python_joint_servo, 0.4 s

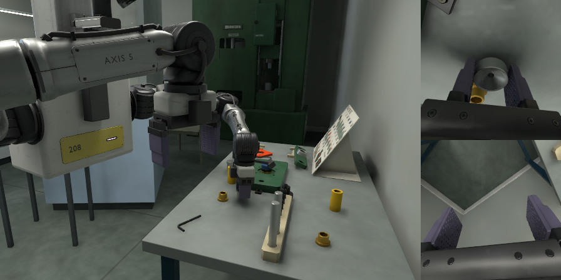R joints 107 33 -87 99 106 -100 85, 504 -126 1138, 0 0 -100, 30 95 0, 94. L joints 75 70 -94 122 76 -78 -90, 404 339 856, 0 0 -100, 59 -80 0, 43. Torso joints 292. Base. Camera 791 -517 1288, -50 82 -26, 85 52 1
right.servo_j([1.869, 0.572, -1.520, 1.731, 1.854, -1.737, 1.490])
right.gripper.move(0.094)
left.servo_j([1.309, 1.221, -1.638, 2.126, 1.324, -1.358, -1.570])
left.gripper.move(0.043)
torso.move(0.292)
base.move(0.000, 0.000, 0.000)

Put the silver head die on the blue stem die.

left.servo_j([1.366, 1.384, -1.553, 2.092, 1.445, -1.434, -1.787])
left.gripper.move(0.033)
